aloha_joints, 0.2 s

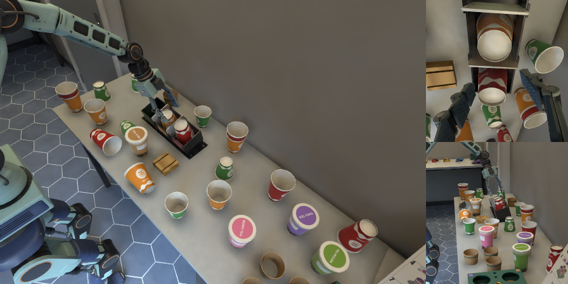R joints -22 38 -22 96 -13 34 -91, 622 -42 187, 26 -33 -91, 94 31 16, 79. Torso joints 405. Base. Camera 175 -659 915, 49 40 -78, 69 -72 6
[-0.381, 0.661, -0.390, 1.682, -0.220, 0.602, -1.589, 0.57, 0.405, 0.000, 0.000, 0.000]

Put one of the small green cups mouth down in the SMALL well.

[-0.246, 0.682, -0.348, 1.618, -0.193, 0.644, -1.749, 0.56, 0.405, 0.000, 0.000, 0.000]
